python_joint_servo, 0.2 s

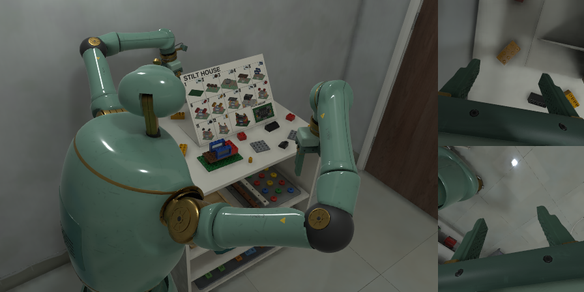R joints 156 57 -101 104 -115 145 -68, 460 -300 318, 0 0 -100, 87 -49 0, 73. L joints 8 117 5 90 142 -88 27, 515 530 177, 16 -1 -99, -2 -100 1, 86. Torso joints 145. Base. Camera -145 -725 926, 46 64 -61, 82 -57 2
right.servo_j([2.718, 0.995, -1.761, 1.811, -2.009, 2.525, -1.182])
right.gripper.move(0.073)
left.servo_j([0.138, 2.041, 0.083, 1.578, 2.485, -1.530, 0.476])
left.gripper.move(0.086)
torso.move(0.145)
base.move(0.000, 0.000, 0.000)

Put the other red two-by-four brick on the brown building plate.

left.servo_j([-0.090, 2.016, 0.204, 1.488, 2.391, -1.357, 0.372])
left.gripper.move(0.082)
base.move(0.000, 0.000, -0.001)
